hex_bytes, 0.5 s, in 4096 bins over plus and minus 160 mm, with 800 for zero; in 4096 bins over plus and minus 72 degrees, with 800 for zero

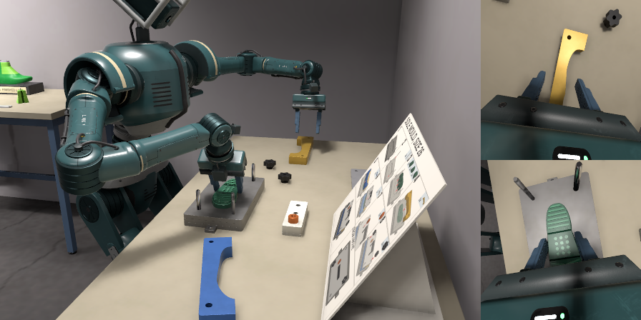R -39 437 1055, 11 87 48, 98 -1 -22, 53. L 226 397 1461, -8 93 -35, -97 1 25, 59. Base. Camera 484, -1 33 95, 100 2 0

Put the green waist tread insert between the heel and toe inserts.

7FF7F88038087F98056C3800800800800800800771800800800
